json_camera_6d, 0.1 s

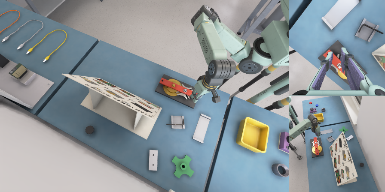R 269 4 738, -1 40 92, -93 32 -15, 22. Base. Camera 776, 2 -40 -92
{"arm": {"position": [0.269, 0.004, 0.738], "rotation": [0.358, 0.857, -0.371, -0.934, 0.324, -0.153], "gripper": 0.022}, "base": [0.000, 0.000, 0.000]}

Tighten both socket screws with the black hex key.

{"arm": {"position": [0.261, 0.013, 0.731], "rotation": [0.469, 0.811, -0.349, -0.883, 0.426, -0.197], "gripper": 0.022}, "base": [0.000, 0.000, 0.000]}
